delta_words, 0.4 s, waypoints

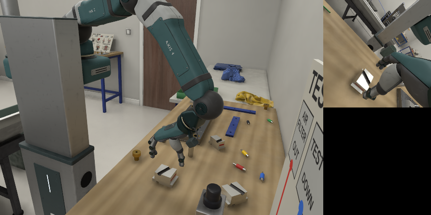R 31 400 593, 7 99 13, -88 0 47, 83, tips 15 -2 125, 21 96 126, 4 96 126. Base. Camera 490, 1 36 93, 100 -4 0

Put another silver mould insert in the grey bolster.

R left 1 down 30 tipaway 0 close 1t500500500i500500500m500500500
